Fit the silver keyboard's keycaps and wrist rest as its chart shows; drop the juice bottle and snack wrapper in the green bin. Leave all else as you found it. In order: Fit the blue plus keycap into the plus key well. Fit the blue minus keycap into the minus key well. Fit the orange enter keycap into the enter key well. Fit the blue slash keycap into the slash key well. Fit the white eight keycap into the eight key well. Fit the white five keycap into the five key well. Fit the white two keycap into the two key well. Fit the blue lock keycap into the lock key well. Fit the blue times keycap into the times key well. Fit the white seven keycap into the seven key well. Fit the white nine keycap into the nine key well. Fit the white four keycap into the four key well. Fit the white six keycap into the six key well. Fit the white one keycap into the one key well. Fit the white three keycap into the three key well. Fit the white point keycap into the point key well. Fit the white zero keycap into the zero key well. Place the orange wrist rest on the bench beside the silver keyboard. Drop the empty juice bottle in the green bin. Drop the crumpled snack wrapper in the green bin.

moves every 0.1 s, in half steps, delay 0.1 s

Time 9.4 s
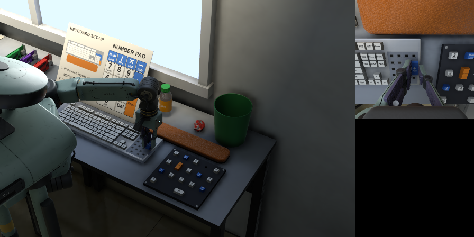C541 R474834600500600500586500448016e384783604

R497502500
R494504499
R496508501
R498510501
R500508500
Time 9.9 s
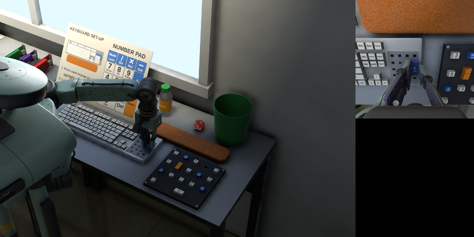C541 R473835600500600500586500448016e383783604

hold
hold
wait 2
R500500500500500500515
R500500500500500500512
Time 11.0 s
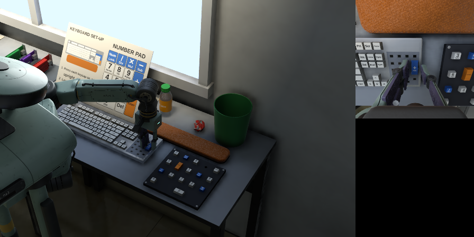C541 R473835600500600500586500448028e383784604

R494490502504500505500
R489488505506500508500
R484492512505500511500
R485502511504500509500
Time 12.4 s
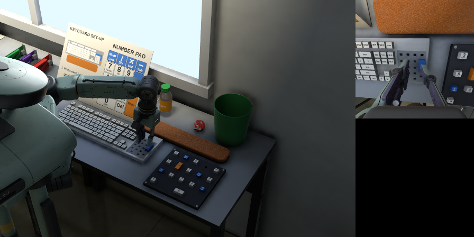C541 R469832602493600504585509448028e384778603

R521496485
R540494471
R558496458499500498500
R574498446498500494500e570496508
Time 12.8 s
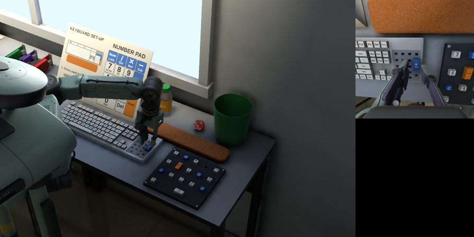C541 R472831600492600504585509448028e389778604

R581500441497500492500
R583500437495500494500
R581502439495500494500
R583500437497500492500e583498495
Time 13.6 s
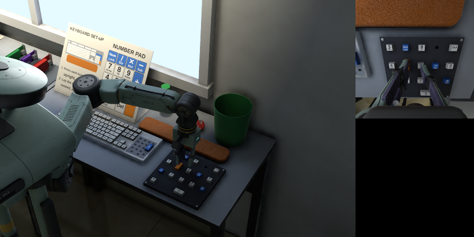C541 R506831575499600500586501448028e425778604

R542526469
R523528484
R506524495
R498514501
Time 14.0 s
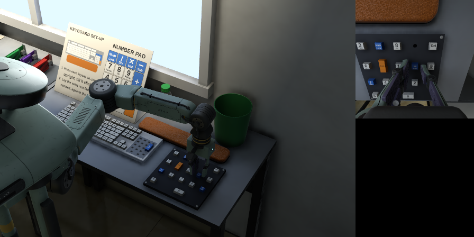C541 R519835566499600500586501448028e436780600

hold
hold
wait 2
R500500500500500500484
hold
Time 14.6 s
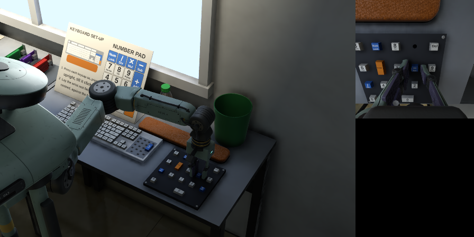C541 R518837566500600500586500448028e435781601

hold
hold
hold
hold
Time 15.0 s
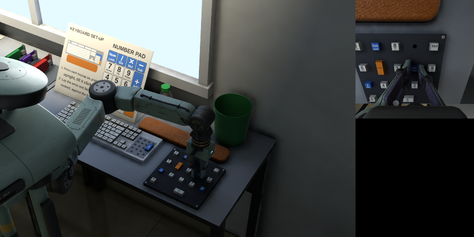C541 R518837566500600500586500448016e435781601

R500494500
R500486500500500500496
R495476506
R483468517
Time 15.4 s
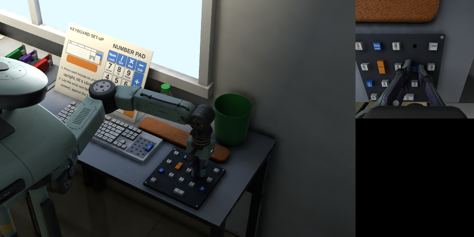C541 R518835566500600500586500448015e435781601

R463468534e455482513
R441478555e430486519
R429492566e414500521
R426500571e409504517
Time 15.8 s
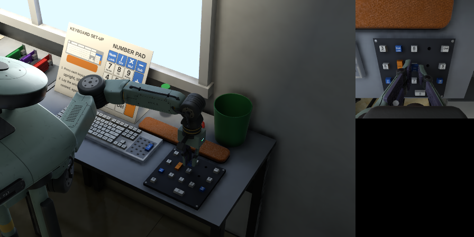C541 R509830575500600501586500448015e426778603

R424502572e409504511
R423500571e409506507
R421500572e412506502
R427498570e422506498
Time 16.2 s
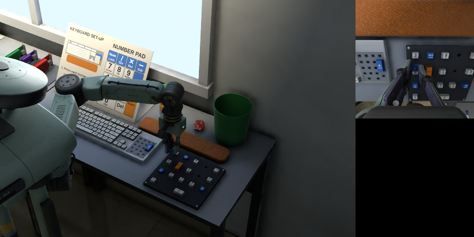C541 R493830590500600500586500448015e406779606

R432502567e429506494
R439508559e435508493
R454514543e454510494
R473518524e475510496
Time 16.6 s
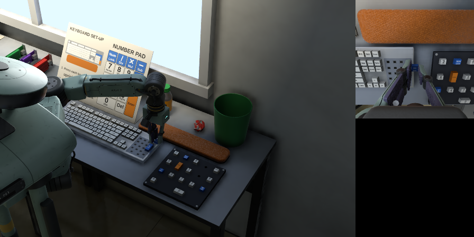C541 R479831604500600500586500448015e390781605

R488516511
hold
hold
hold
hold
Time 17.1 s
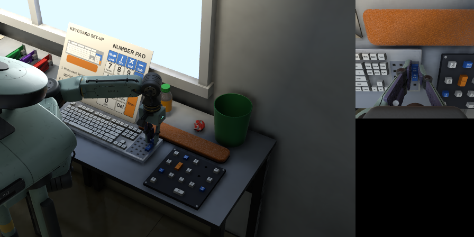C541 R476833606500600500586500448015e387782604

hold
R501508502
R501512502
R501510502
hold
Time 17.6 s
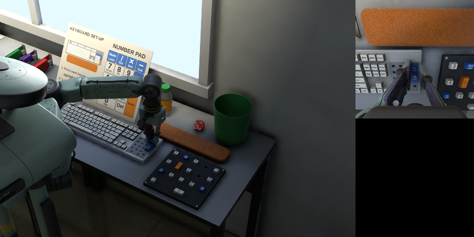C541 R476835606500600500586500448015e387783604

hold
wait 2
R500500500500500500514
R500500500500500500512
hold
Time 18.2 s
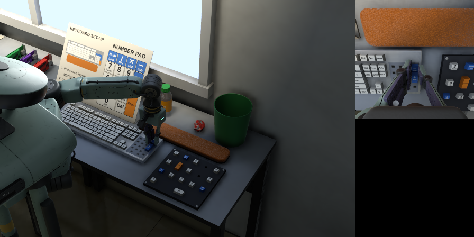C541 R476835606500600500586500448016e387783604

hold
hold
hold
R498496501501500502500
R495490504504500505500
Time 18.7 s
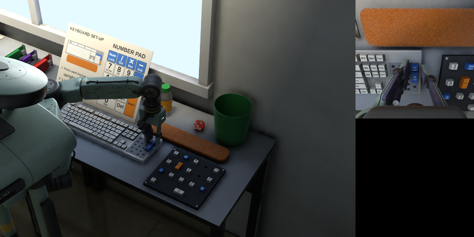C541 R476835606500600500586500448027e387783604

R489490505503500508500
R483494510505500511500
R484504509506500508500
R491516504504500505500
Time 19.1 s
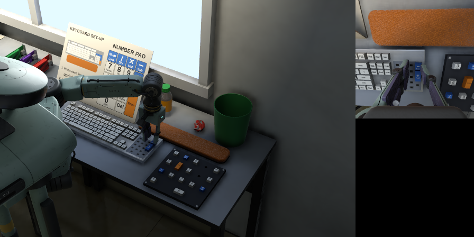C541 R475834607496600502585505448027e388781604

R498508501
R500490500
R500482500
R500486500
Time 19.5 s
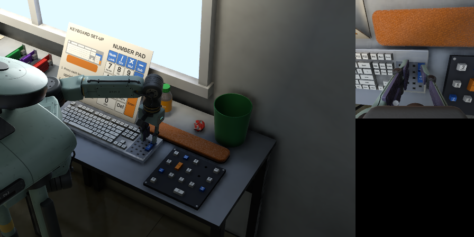C541 R473834608493600504585509448027e388780604

hold
hold
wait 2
R507496493e506492501
R519494482e517492503
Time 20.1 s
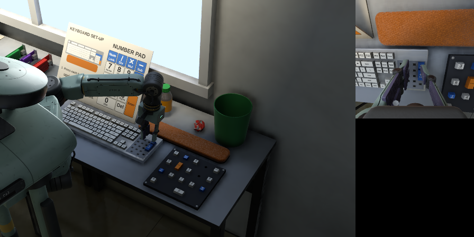C541 R473832608493600505585509448027e388780604

R535496460499500498500e531496505
R551498441496500495500e544498506
R563498427494500492500
R567502422494500492500
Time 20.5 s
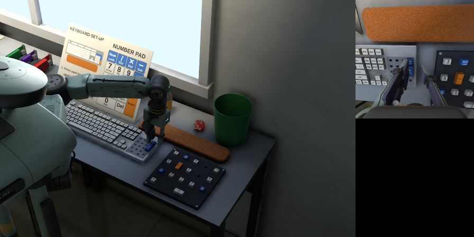C541 R480831600494600503585507448027e394778605

R570504420495502494500
R567504422498500494500e567502501
R555514436e562500497
R540526453499500498500e543510498
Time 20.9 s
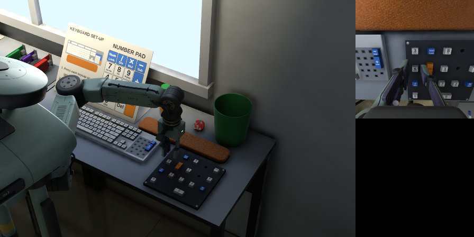C541 R493832585498600501585502448027e409780606

R524530475e524518500
R508524494e507510500
R500512500e500506500
R500504500
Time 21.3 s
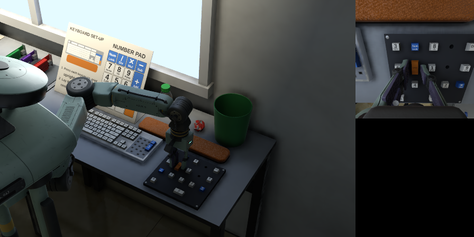C541 R501837577499600500585501448027e415782606

hold
hold
hold
R500500500500500500484
hold
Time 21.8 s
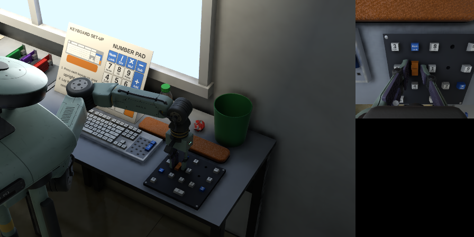C541 R501838577500600500585500448027e415782606

hold
hold
hold
hold
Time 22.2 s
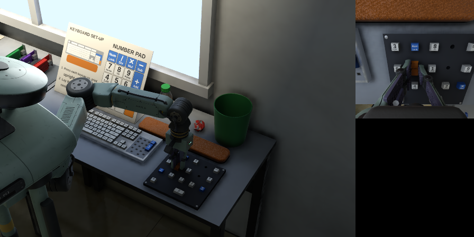C541 R501838577500600500585500448016e415782606

R500494500500500500495
R500486500
R491476504
R474468512
R450472524
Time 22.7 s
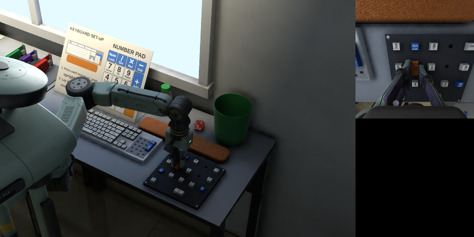C541 R500835577500600500585500448016e415781606

R426486534e418498503
R413496541e400498498
R409500541
R415502539
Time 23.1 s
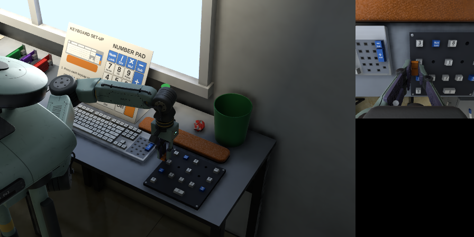C541 R486831584500600500585500448016e398780606

R423506536
R443512527
R467516516
R487516507
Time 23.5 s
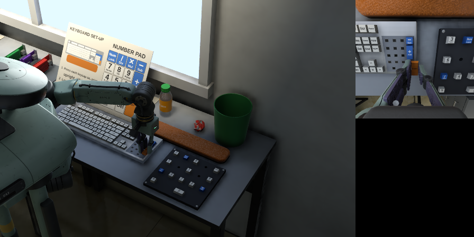C541 R471832591500600500585500448016e381783603

R497508502
hold
hold
R500500500
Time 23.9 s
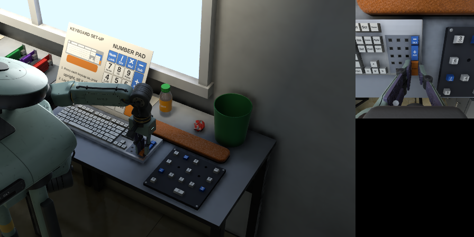C541 R468834592500600500585500448016e379784603

hold
hold
R499504498
R499510498e494496499
Re497498500
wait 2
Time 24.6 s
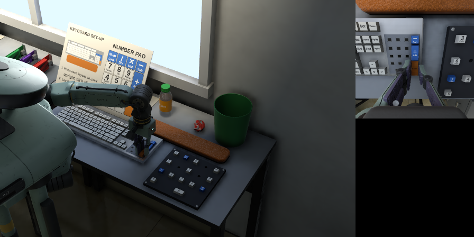C541 R468836592500600500585500448016e379784602

hold
hold
R500500500500500500514
R500500500500500500511
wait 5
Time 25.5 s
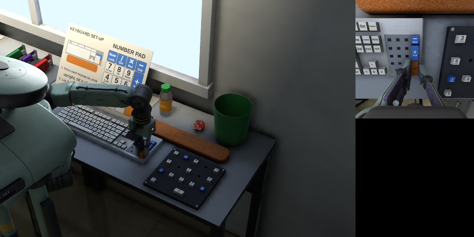C541 R468836592500600500585500448017e379784602

hold
hold
hold
R498496501501500502500
R495486504504500505500
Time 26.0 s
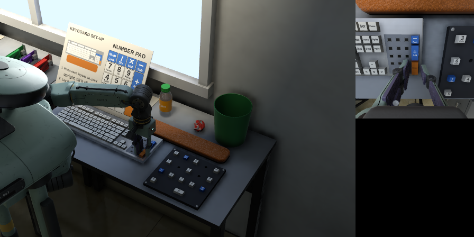C541 R468836592500600500585500448027e379784602

R490484507506500508500
R485492511505500511500
R485504511504500509500
R492514506
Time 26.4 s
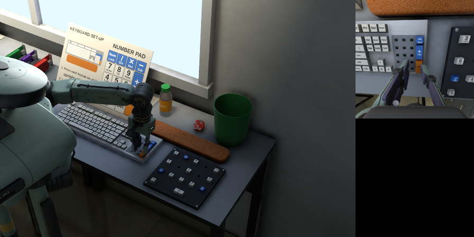C541 R465833594494600504585508448027e380781603

R498506501
R500488500
R500480500
hold
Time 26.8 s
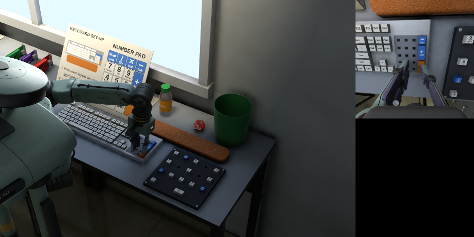C541 R465833594493600504585509448027e380781603

hold
hold
hold
hold
R507496490
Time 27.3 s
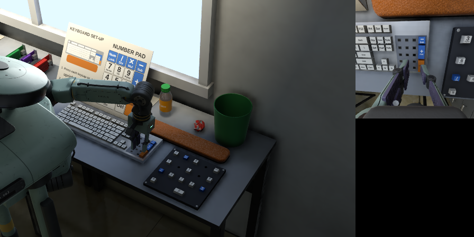C541 R465832594493600505585509448027e380780603

R519494479
R538494460498500497500e536492509
R553496444494500492500e549494509
R566500430495500489500
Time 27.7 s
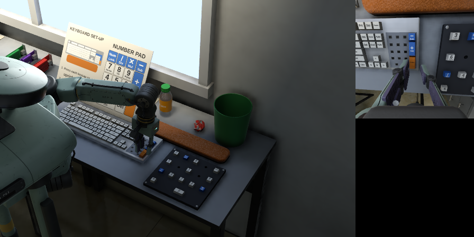C541 R471831588494600503585507448027e385779604

R569506425496500491500
R559518435495500494500
R539526455
R520528476
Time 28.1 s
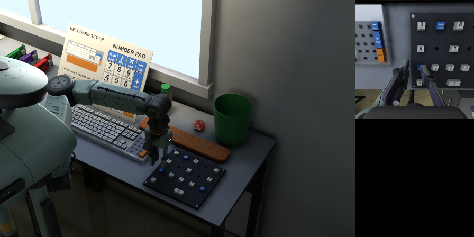C541 R483832575499600501585501448027e399780606

R506524491
R500514500
hold
R500500500
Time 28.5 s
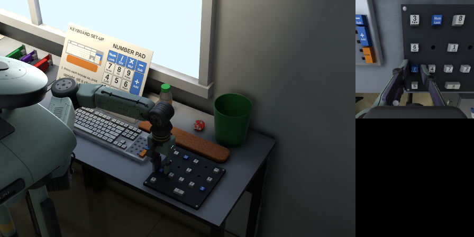C541 R485837572500600500585500448027e402783606

hold
hold
hold
R500500500500500500484
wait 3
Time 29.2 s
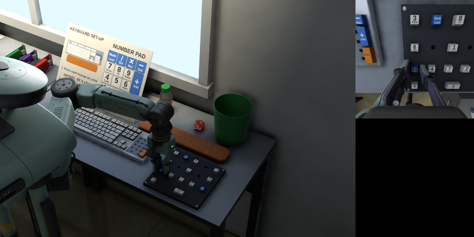C541 R485837572500600500586500448021e402783606

hold
hold
R500494500
R498484501
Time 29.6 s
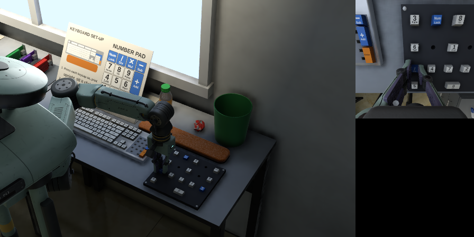C541 R485837572500600500585500448015e402783606

R493474515e489480498
R485468538
R473472564
R463486589
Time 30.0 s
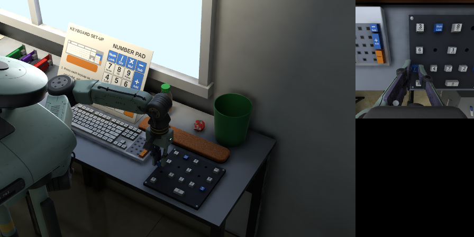C541 R483831577500600500585500448015e399780606

R458496602
R457500608e443502489
R461504603e453498490
R465508592
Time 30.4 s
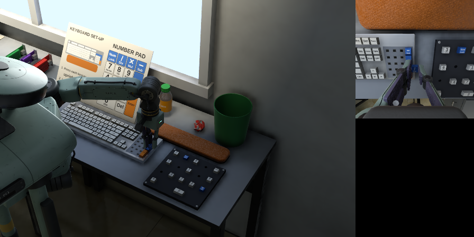C541 R474831599500600499585499448015e386782604

R473514572
R484520539
R493520517
hold
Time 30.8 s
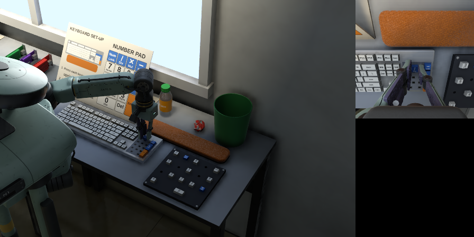C541 R469834611500600499585500448015e380784603

hold
hold
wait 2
R498504501
R498508501
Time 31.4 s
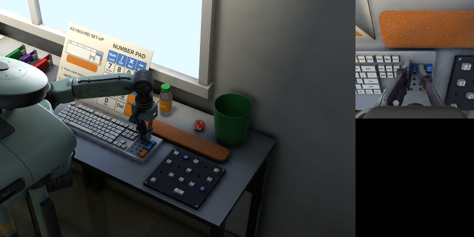C541 R469834612500600500585500448015e380784603

R498508501
hold
hold
R501500502
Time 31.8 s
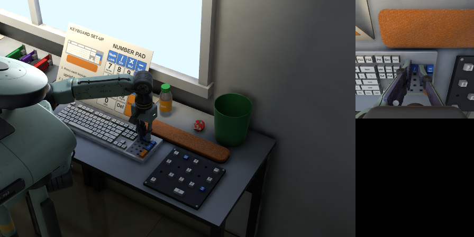C541 R469836612500600499585500448015e380785603

hold
hold
R501500502502500499514
R501500502502500499512
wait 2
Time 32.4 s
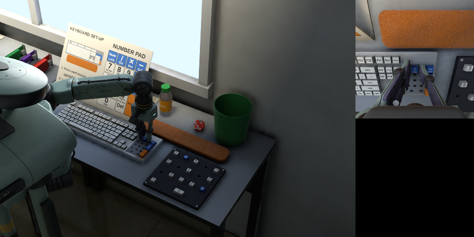C541 R469836612500600500586500448026e379785603

hold
hold
R497494500501500502500
R493486497504500505500
R488486501504500509500
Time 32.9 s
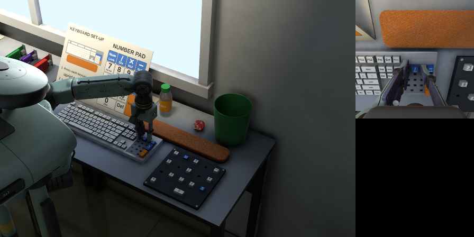C541 R468835612499600501586501448027e379785603

R483492507505500511500
R484504512504500509500
R490514507504500505500
R498506501
